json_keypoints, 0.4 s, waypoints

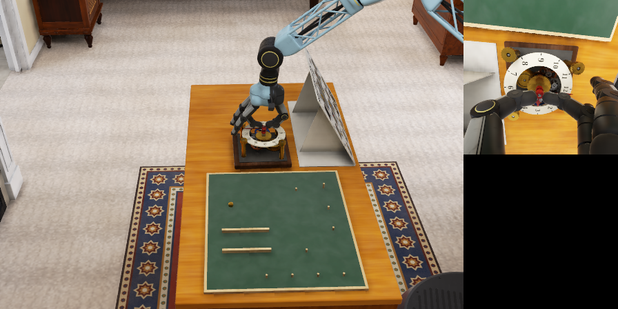R 837 -180 112, 6 1 -100, 96 26 6, 8, tips 0 -19 158, 30 101 173, 0 13 160, -30 100 174. Camera 600 1388 1205, 17 -78 -61, -98 -21 -1
{"arm": {"points": [829.3, -181.3, 232.2, 823.1, -183.3, 111.5, 850.5, -175.9, 113.3], "thumb": [0.0, -18.8, 158.0], "index": [30.3, 100.8, 173.5], "middle": [0.0, 13.0, 160.0], "ring": [-30.3, 100.4, 174.0]}}

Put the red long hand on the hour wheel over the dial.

{"arm": {"points": [830.2, -181.8, 224.8, 828.1, -182.8, 104.4, 847.4, -177.6, 105.7], "thumb": [0.0, -16.5, 156.7], "index": [30.3, 100.4, 173.6], "middle": [0.0, 8.2, 158.0], "ring": [-30.3, 100.6, 173.3]}}
